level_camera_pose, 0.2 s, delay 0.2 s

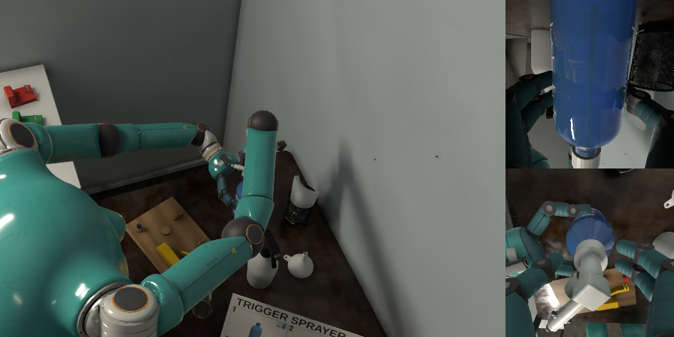R 161 1439 961, 0 100 0, 49 0 -87, 57, tips 0 -38 145, 12 36 146, -12 36 146. L 160 1530 962, 64 21 -74, 75 0 66, 66, tips 0 41 145, 12 -42 146, -12 -41 147. Base. Camera 2300, 9 82 57, 99 -11 0
R540860490500600500549500413057t500500500i500500500m500500500 L540882491564521426575500566066t500500500i500500500m500500500 B500500500

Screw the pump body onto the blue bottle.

R540849491500600500557500418058t500501500m500501500 L540882491564521426575500566051t500466491i500527495m500529494
